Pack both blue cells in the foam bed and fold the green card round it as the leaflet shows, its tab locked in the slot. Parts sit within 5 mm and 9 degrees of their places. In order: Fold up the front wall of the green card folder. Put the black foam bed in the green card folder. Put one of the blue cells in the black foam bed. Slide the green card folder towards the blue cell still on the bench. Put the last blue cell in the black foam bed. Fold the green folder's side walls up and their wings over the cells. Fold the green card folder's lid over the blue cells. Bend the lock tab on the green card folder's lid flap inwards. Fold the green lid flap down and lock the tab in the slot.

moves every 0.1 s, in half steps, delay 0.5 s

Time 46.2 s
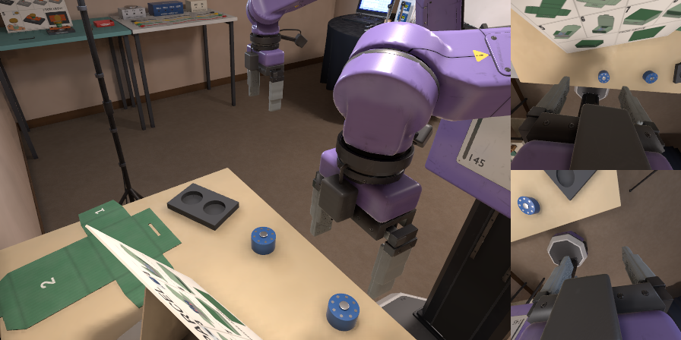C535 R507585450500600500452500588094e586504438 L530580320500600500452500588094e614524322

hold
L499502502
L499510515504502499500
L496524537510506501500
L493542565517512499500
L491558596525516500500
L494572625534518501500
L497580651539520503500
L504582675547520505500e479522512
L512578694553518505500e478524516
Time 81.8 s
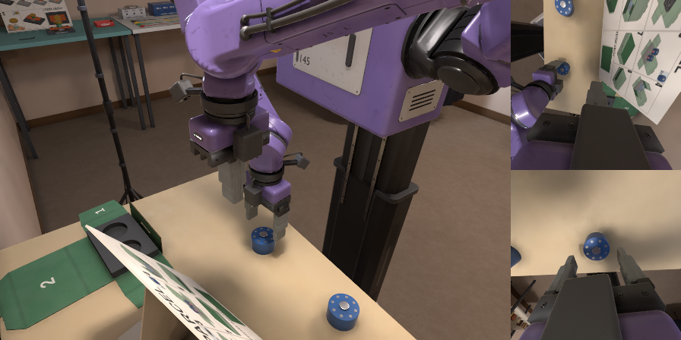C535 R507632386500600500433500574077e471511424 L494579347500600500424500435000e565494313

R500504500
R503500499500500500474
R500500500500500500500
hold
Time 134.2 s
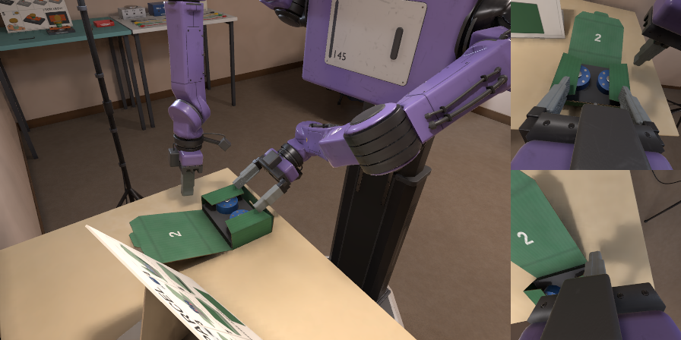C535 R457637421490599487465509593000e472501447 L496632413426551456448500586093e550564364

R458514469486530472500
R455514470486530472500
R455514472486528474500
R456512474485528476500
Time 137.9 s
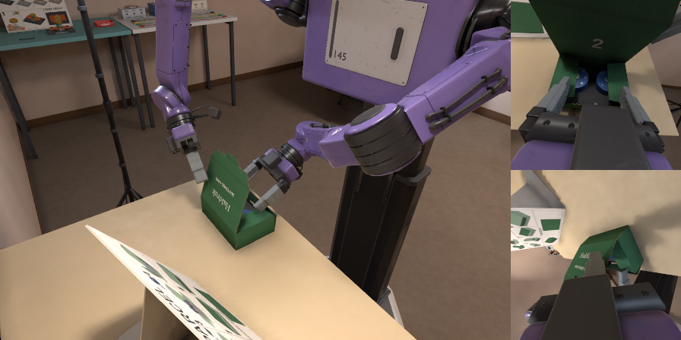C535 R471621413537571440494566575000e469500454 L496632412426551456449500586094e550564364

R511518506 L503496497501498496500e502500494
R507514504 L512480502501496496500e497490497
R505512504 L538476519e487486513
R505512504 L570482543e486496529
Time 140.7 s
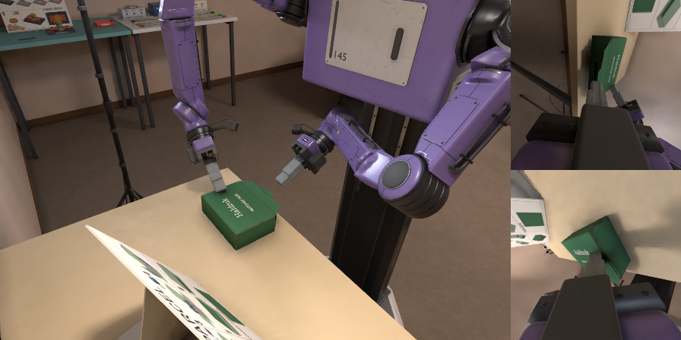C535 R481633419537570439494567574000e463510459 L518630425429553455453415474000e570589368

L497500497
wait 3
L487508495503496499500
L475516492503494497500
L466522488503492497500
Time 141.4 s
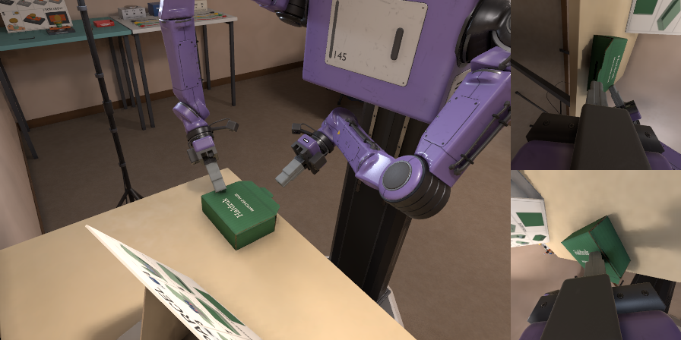C535 R481633419537570439494567574000e463510459 L518630425428553455455415472000e571589367

L467522487503492497500
L472518488
L480516489
L489516494500500500500
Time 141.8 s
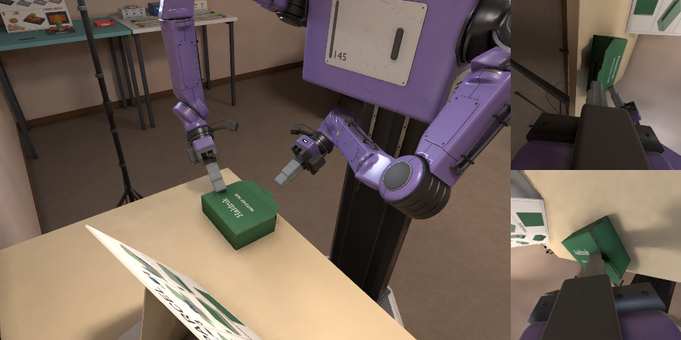C535 R481633419537570439494567574000e463510459 L517631424429553454455415471000e571589367

L493514496
L492516493
L492516493
L490514492
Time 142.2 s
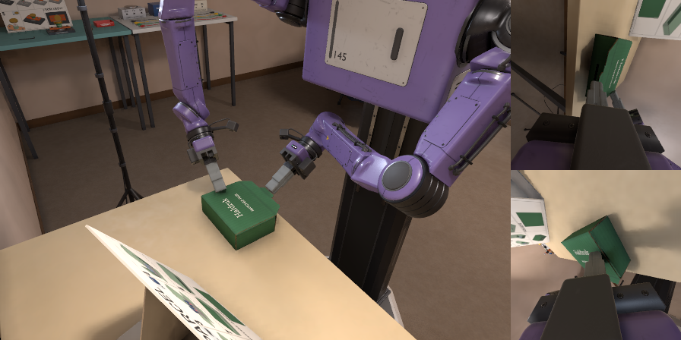C535 R481633419537570439494567574000e463510459 L511634422432555452455416468000e571590369

L490512492
L492510493
L492508493
L492504493
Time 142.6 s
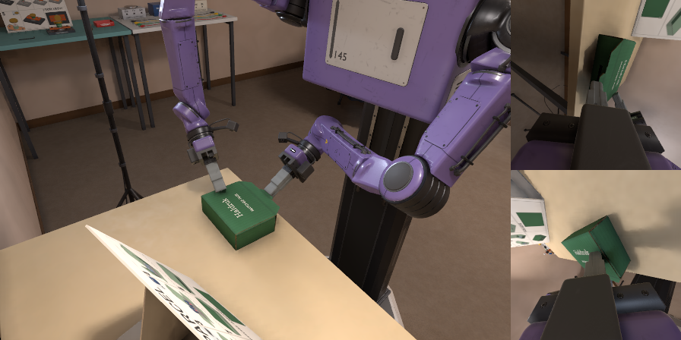C535 R481633419537570439494567574000e463510459 L511637422432555452455416468000e571590369

L490500492
L488496492497498503500
L487492489496500507500e500500500
L489490490493500508500
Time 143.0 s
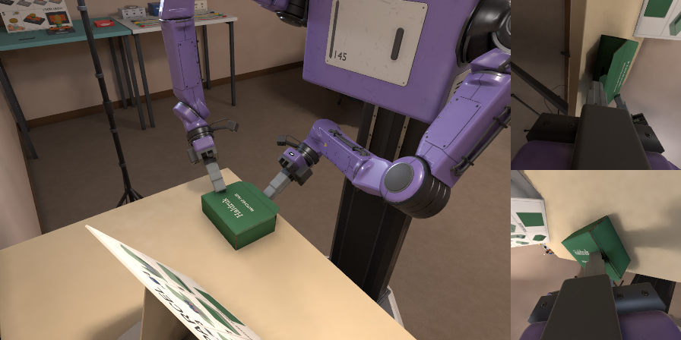C535 R481632419537570439494567574000e463510459 L510639421431555452455416468000e572591369

L490488492493500508500
L492488493492500510500
L492488493491500514500
L492488493489500515500
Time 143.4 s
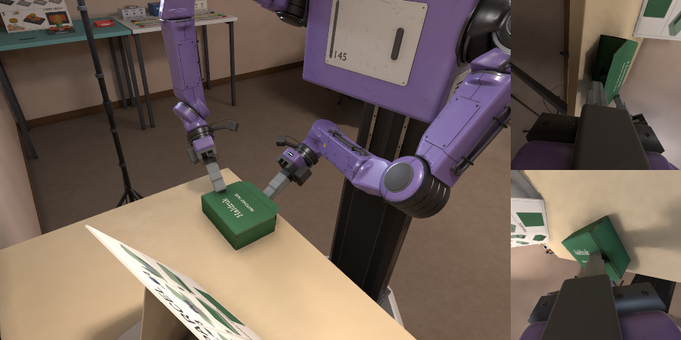C535 R481633419537570439494567574000e463510459 L509639421431554451456416469000e572591369

L491488495489500515500
L491488495489500513500
L491488495491500514500
L491492495
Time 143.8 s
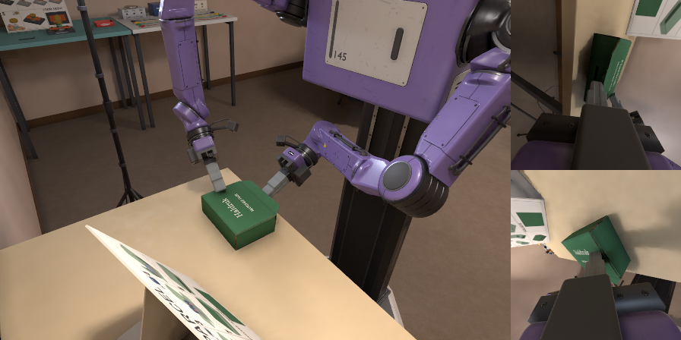C535 R481633419537570439494567574000e463510459 L508637420428548450461412472000e571590370

hold
L492496497
L494498498
L497506501505500491500
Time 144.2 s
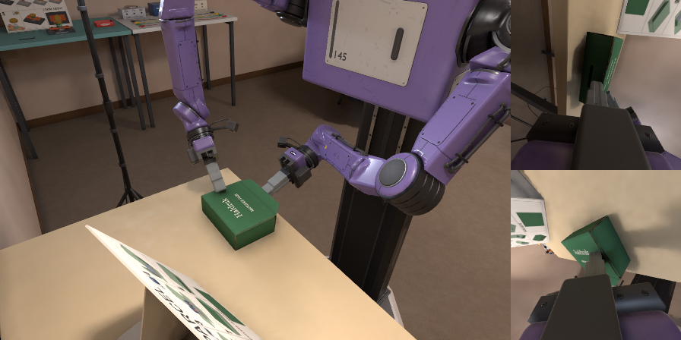C535 R481632419537570439494567574000e462510459 L508635419425539447468408478000e570590371

L503516505513500479500
L506518508520500473500
L511514510519500475500
L515500511514500484500
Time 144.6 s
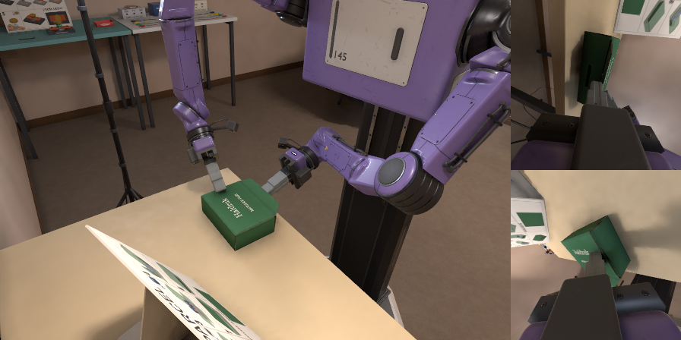C535 R481632419537570439494567574000e463510459 L508635419424536446471407479000e570590371

L517490512e504502499
L514488509501500496500e501502503
L508492507
hold
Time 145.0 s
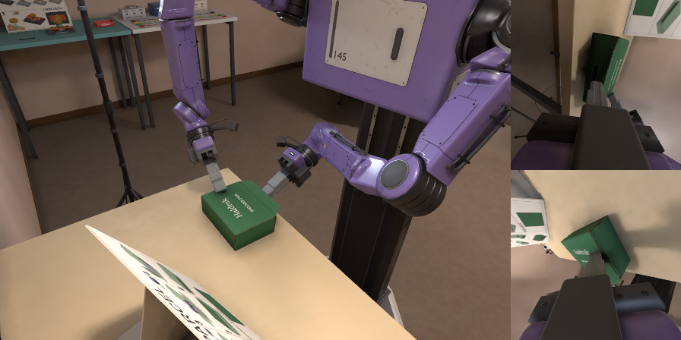C535 R481633419537570439494567574000e462510459 L508637420429549450460413472000e570590370

hold
hold
hold
L487488489
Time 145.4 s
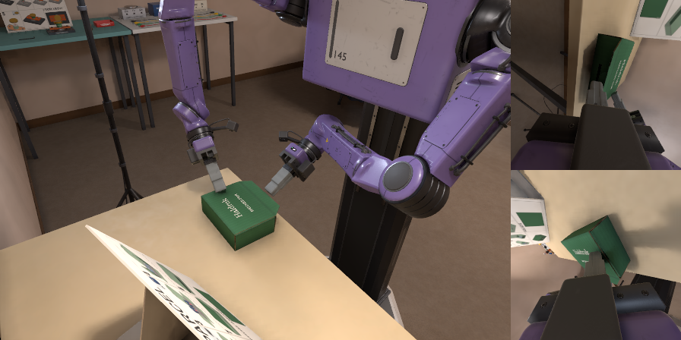C535 R481633419537570439494567574000e462510459 L511636422432555452455416468000e571590369

L477480482
L475490481
L481510487
L489524494
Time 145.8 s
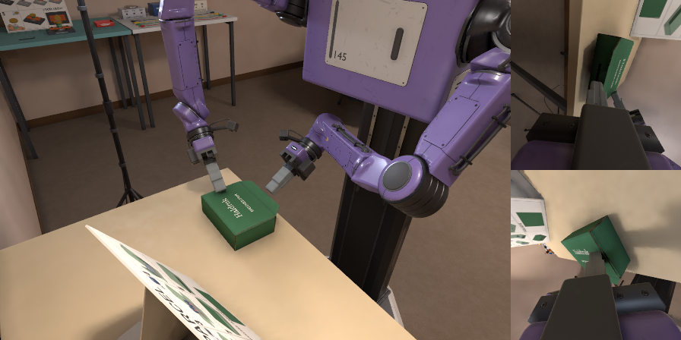C535 R481633419537570439494567574000e462510459 L512635422432555452455416469000e571590369

L493524496
L489526494
L488526492
L486526491500498500500
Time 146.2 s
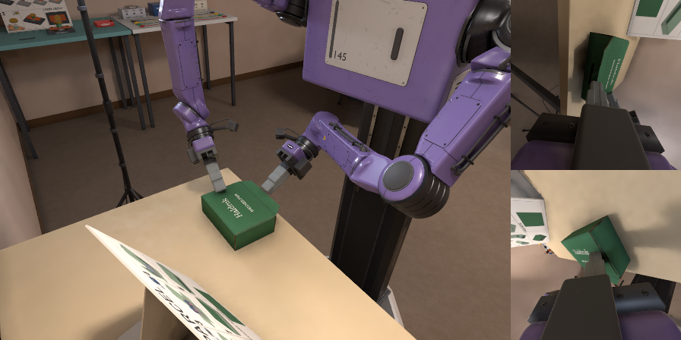C535 R481633419537570439494567574000e462510459 L508633420432555452455416469000e570589367

L486524491
L486518491
L487514489
L487510489
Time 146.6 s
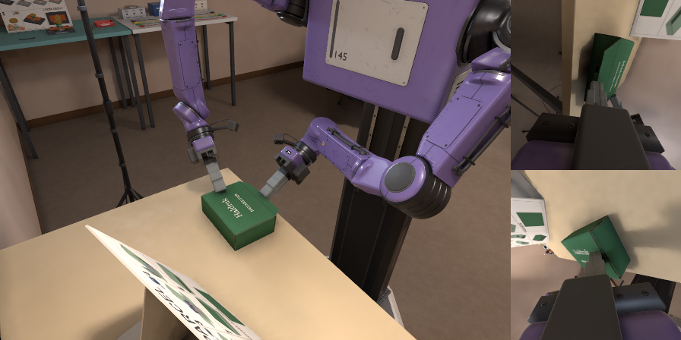C535 R481632419537570439494567574000e462510459 L508637420431555452455416469000e571590368

L487508489
L487506489
L487504489
L487502489
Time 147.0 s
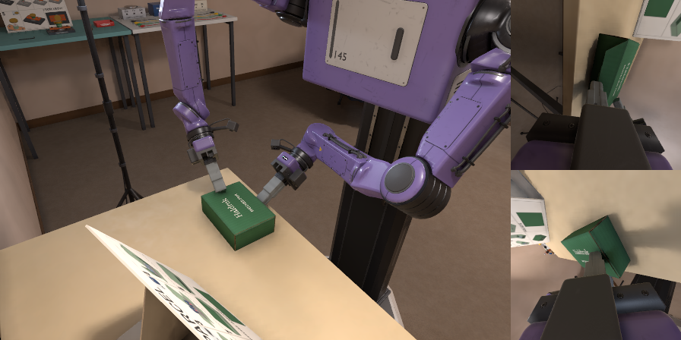C535 R481633419537570439494567574000e462510459 L506640418431554451456416468000e572590369

L487502489
hold
L490500492e504502499
L504496501e506504502
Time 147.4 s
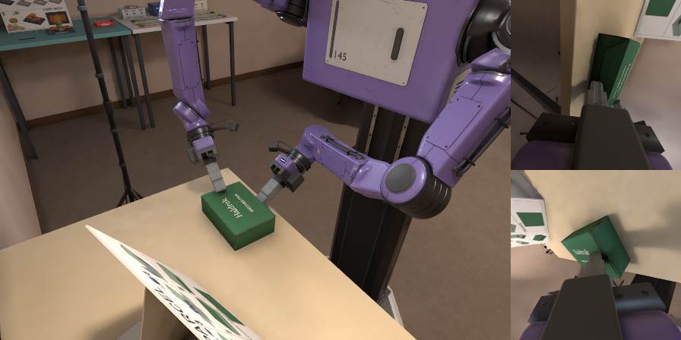C535 R481633419537570439494567574000e462510459 L504641417431554452456416468000e572590368

L517492512
L528490522
L533490526
L525492521
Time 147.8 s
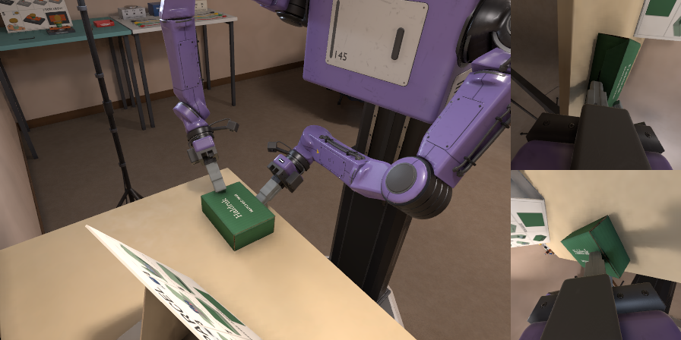C535 R481632419536570439494567574000e462510459 L504641417432555452456416468000e572590368

L513496511
hold
hold
hold
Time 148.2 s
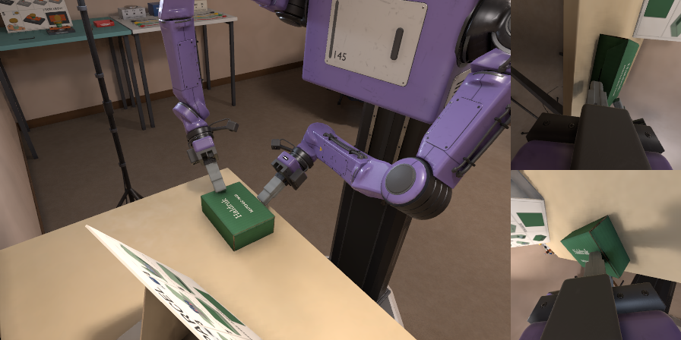C535 R481633419537570439494567574000e462510459 L507640419432555451456416468000e572591369

R503490499503496499500 L529492482504504495500
R502466501504494499500 L557484462506508489500e534490431
R487436514506492502500 L569476441513508481500e547482406
R470418532508492507500 L564470429517506476540e554474402
R457424545514490513500 L555464424518502472540e556466403
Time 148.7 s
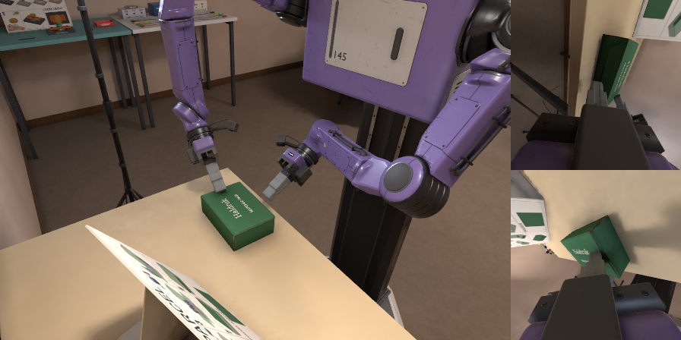C535 R481633419537570439494567574000e462510459 L510639421432555451456416468000e572591370

R452440549521488520540 L548462421518500472540e562462409
R453454545526486524540 L540464425518500472537e566460419
R457462540526486524540 L536468430517500474530e566462431
R469474528520490517540 L528476448513500481500e549472455
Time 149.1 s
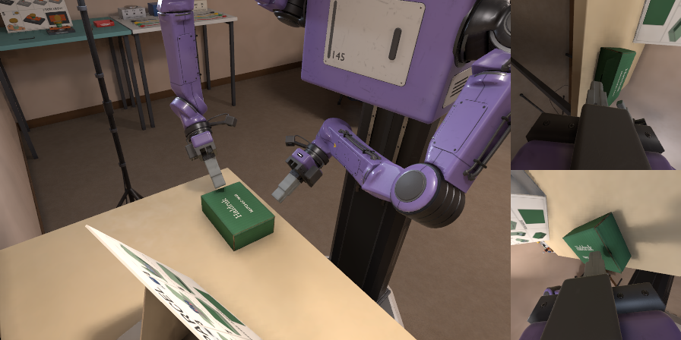C535 R480627420538571441492566575000e465505458 L517637416433560456450420467000e576589360

R482484515509494510530 L517486470506500489500e529484476
hold
hold
hold
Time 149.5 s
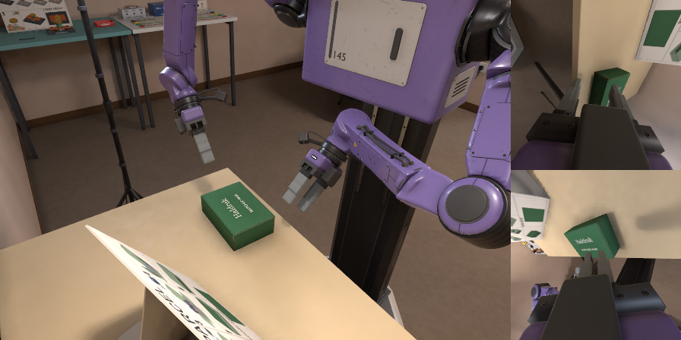C535 R472615428534581452480556580028e475490455 L526630402444575465437434459067e587583343

hold
R503500499502500501500
hold
hold
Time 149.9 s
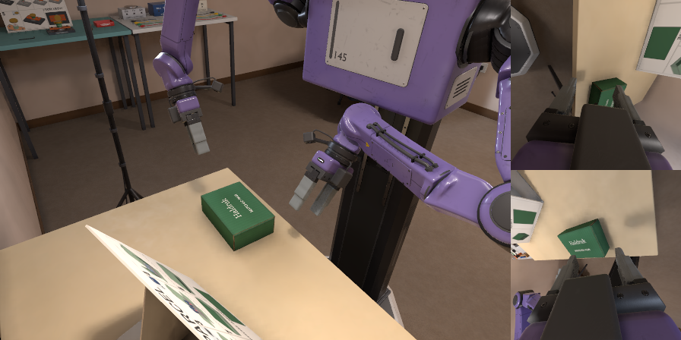C535 R469612432529587460472547584070e482485452 L530627395451582469431442456070e594579337

hold
hold
L502500501
R502500501
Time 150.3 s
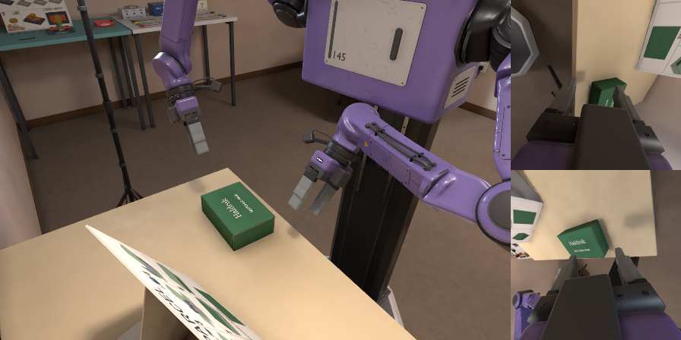C535 R468612432529587461472547584070e482485451 L530627395451582469431442456070e594579337

hold
hold
hold
hold
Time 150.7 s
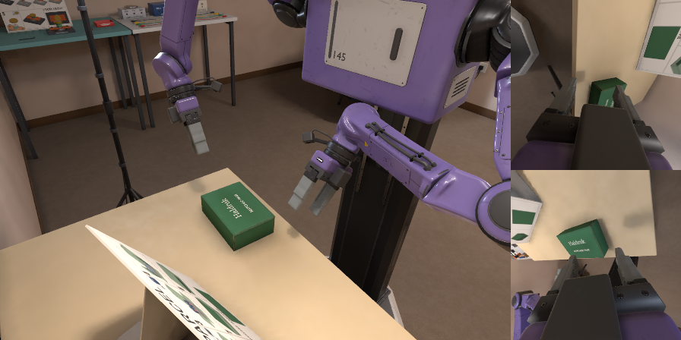C535 R468612432529587461472547584070e482485451 L530627395451582469431442456070e594579337

hold
hold
hold
hold
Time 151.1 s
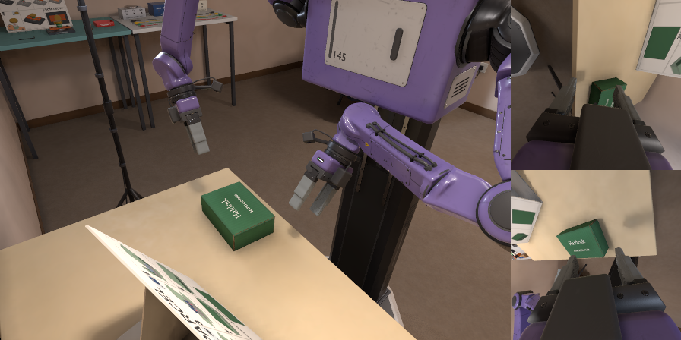C535 R468612432529587461472547584070e482485451 L530627395451582469431442456070e594579337

hold
hold
hold
hold
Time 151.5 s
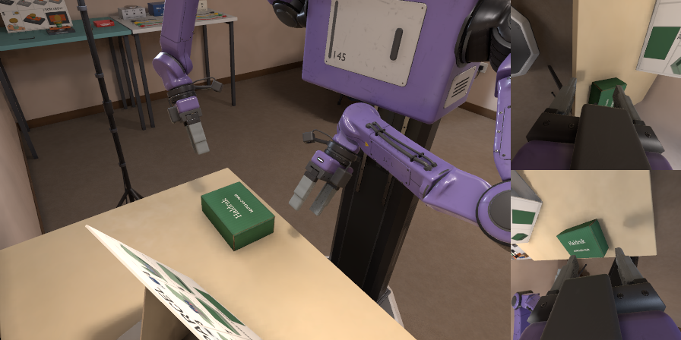C535 R468612432529587461472547584070e482485451 L530627395451582469431442456070e594579337

hold
hold
hold
hold
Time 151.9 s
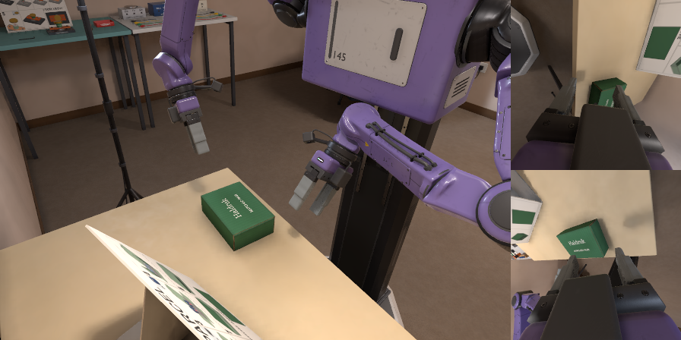C535 R468612432529587461472547584070e482485451 L530627395451582469431442456070e594579337

done
